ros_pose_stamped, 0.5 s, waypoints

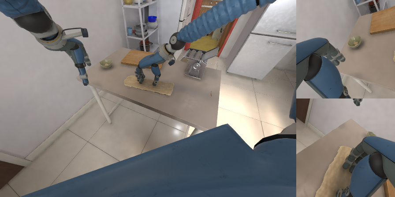R 663 -215 30, 2 2 -100, 60 80 2, 70, tips 26 27 198, 37 123 200, 7 123 200, -22 123 194. L 697 135 167, 0 0 -100, -100 0 0, 154, tips 26 17 196, 37 -167 198, 7 -168 200, -22 -169 194. Camera 94 -27 521, 63 -21 -75, -32 -95 0
right_pose: {position: {x: 0.6627, y: -0.2151, z: 0.0298}, orientation: {x: 0.316, y: 0.949, z: 0.011, w: 0.005}}
right_gripper: {position: 0.0700}
right_thumb: {thumb_x: 0.0262, thumb_y: 0.0268, thumb_z: 0.1979}
right_index: {index_x: 0.0373, index_y: 0.1227, index_z: 0.2000}
right_middle: {middle_x: 0.0069, middle_y: 0.1227, middle_z: 0.2000}
right_ring: {ring_x: -0.0220, ring_y: 0.1233, ring_z: 0.1938}
left_pose: {position: {x: 0.6971, y: 0.1354, z: 0.1670}, orientation: {x: -0.707, y: 0.707, z: 0.001, w: 0.000}}
left_gripper: {position: 0.1536}
left_thumb: {thumb_x: 0.0264, thumb_y: 0.0173, thumb_z: 0.1964}
left_index: {index_x: 0.0371, index_y: -0.1671, index_z: 0.1985}
left_middle: {middle_x: 0.0071, middle_y: -0.1677, middle_z: 0.1996}
left_ring: {ring_x: -0.0221, ring_y: -0.1685, ring_z: 0.1937}

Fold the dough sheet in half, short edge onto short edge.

right_pose: {position: {x: 0.6621, y: -0.2164, z: 0.0247}, orientation: {x: 0.316, y: 0.949, z: 0.011, w: 0.004}}
right_gripper: {position: 0.0685}
right_thumb: {thumb_x: 0.0263, thumb_y: 0.0292, thumb_z: 0.1978}
right_index: {index_x: 0.0372, index_y: 0.1227, index_z: 0.1999}
right_middle: {middle_x: 0.0069, middle_y: 0.1218, middle_z: 0.1990}
right_ring: {ring_x: -0.0220, ring_y: 0.1203, ring_z: 0.1938}
left_pose: {position: {x: 0.6970, y: 0.1355, z: 0.1670}, orientation: {x: -0.707, y: 0.707, z: 0.001, w: 0.000}}
